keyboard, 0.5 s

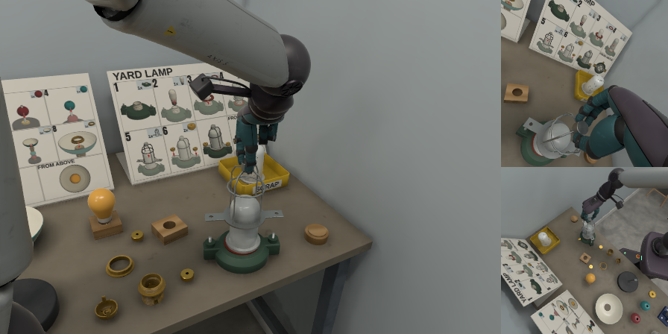R 14 334 591, 0 100 0, -16 0 99, 16, tips 15 30 124, 24 60 125, 6 61 125, -10 43 56, -22 42 51. Camera 558, 3 50 86, 100 -6 0

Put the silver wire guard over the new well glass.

> a1 f12 x15 thumb -1 0 0
